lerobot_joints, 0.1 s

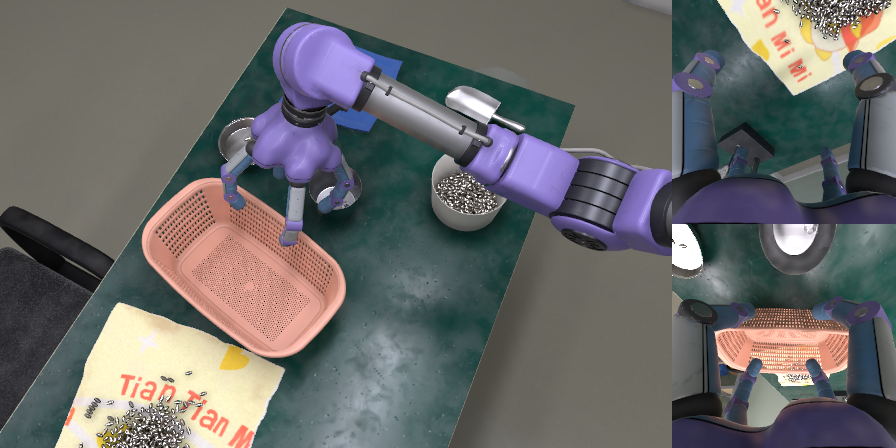R joints 34 23 73 80 -125 -69, 686 -391 142, 15 25 -95, -36 91 18, 114, tips 0 -66 179, 65 0 179, 0 67 179, -66 0 179. L joints 49 0 55 48 -131 138, 736 258 142, 0 0 -100, 0 -100 0, 195, tips 0 110 179, 110 0 179, 0 -110 179, -110 0 179. Camera 470 83 1044, 13 -45 -89, -97 -25 -1
{"right_j1.pos": 34.4, "right_j2.pos": 22.6, "right_j3.pos": 72.8, "right_j4.pos": 79.6, "right_j5.pos": -125.3, "right_j6.pos": -69.1, "right_grip.pos": 58, "right_thumb_x.pos": 0.0, "right_thumb_y.pos": -66.1, "right_thumb_z.pos": 178.8, "right_index_x.pos": 65.1, "right_index_y.pos": -0.1, "right_index_z.pos": 179.0, "right_middle_x.pos": 0.1, "right_middle_y.pos": 67.1, "right_middle_z.pos": 178.8, "right_ring_x.pos": -66.5, "right_ring_y.pos": -0.1, "right_ring_z.pos": 179.0, "left_j1.pos": 48.8, "left_j2.pos": 0.0, "left_j3.pos": 55.1, "left_j4.pos": 47.6, "left_j5.pos": -130.8, "left_j6.pos": 137.5, "left_grip.pos": 100, "left_thumb_x.pos": 0.0, "left_thumb_y.pos": 109.8, "left_thumb_z.pos": 178.8, "left_index_x.pos": 109.9, "left_index_y.pos": 0.0, "left_index_z.pos": 178.8, "left_middle_x.pos": 0.0, "left_middle_y.pos": -109.9, "left_middle_z.pos": 178.8, "left_ring_x.pos": -109.9, "left_ring_y.pos": 0.0, "left_ring_z.pos": 178.8}

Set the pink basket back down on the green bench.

{"right_j1.pos": 36.1, "right_j2.pos": 25.3, "right_j3.pos": 75.3, "right_j4.pos": 87.2, "right_j5.pos": -132.8, "right_j6.pos": -63.0, "right_grip.pos": 61, "right_thumb_x.pos": 0.0, "right_thumb_y.pos": -69.5, "right_thumb_z.pos": 178.5, "right_index_x.pos": 69.7, "right_index_y.pos": 0.0, "right_index_z.pos": 178.5, "right_middle_x.pos": 0.0, "right_middle_y.pos": 69.9, "right_middle_z.pos": 178.7, "right_ring_x.pos": -69.9, "right_ring_y.pos": 0.0, "right_ring_z.pos": 179.0, "left_j1.pos": 48.8, "left_j2.pos": 0.0, "left_j3.pos": 55.1, "left_j4.pos": 47.5, "left_j5.pos": -130.8, "left_j6.pos": 137.5, "left_grip.pos": 100, "left_thumb_x.pos": 0.0, "left_thumb_y.pos": 109.8, "left_thumb_z.pos": 178.8, "left_index_x.pos": 109.9, "left_index_y.pos": 0.0, "left_index_z.pos": 178.8, "left_middle_x.pos": 0.0, "left_middle_y.pos": -109.9, "left_middle_z.pos": 178.8, "left_ring_x.pos": -109.9, "left_ring_y.pos": 0.0, "left_ring_z.pos": 178.8}
